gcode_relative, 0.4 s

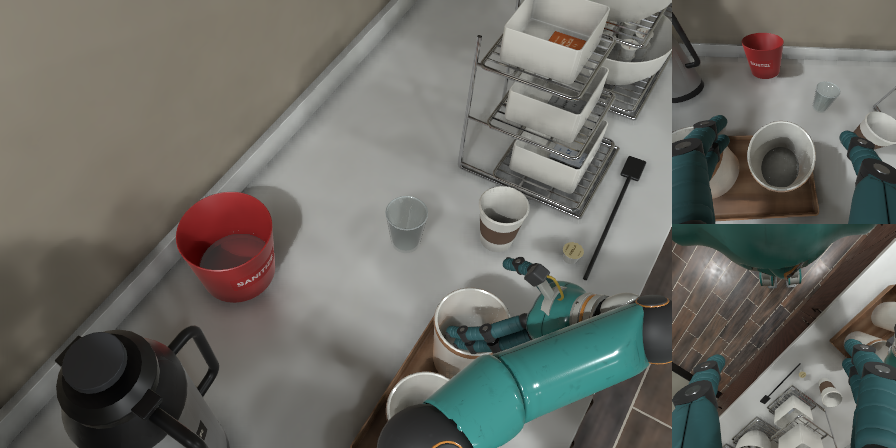R 304 13 371, 0 0 -100, 0 100 0, 126, tips 0 -75 146, 12 74 147, -12 74 147. L 428 317 210, 61 53 -58, 66 -75 1, 124, tips 0 71 145, 12 -70 147, -12 -69 147. Camera 28 553 1016, 58 -6 -81, -19 -98 -7

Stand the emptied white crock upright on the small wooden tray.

M2
